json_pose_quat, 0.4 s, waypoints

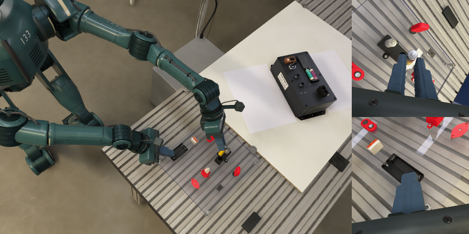R 644 206 28, 51 56 -66, 74 -68 0, 0. L 752 333 99, 60 -5 -80, 44 -81 39, 13. Camera 854 -100 1006, -27 38 -88, 69 72 10
{"right": {"position": [0.644, 0.206, 0.028], "rotation": [0.168, -0.834, -0.365, -0.379], "gripper": 0.000}, "left": {"position": [0.752, 0.333, 0.099], "rotation": [0.121, 0.905, 0.283, 0.294], "gripper": 0.013}}

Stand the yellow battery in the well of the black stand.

{"right": {"position": [0.642, 0.206, 0.020], "rotation": [0.166, -0.837, -0.366, -0.371]}, "left": {"position": [0.758, 0.332, 0.079], "rotation": [0.086, 0.906, 0.209, 0.358], "gripper": 0.000}}
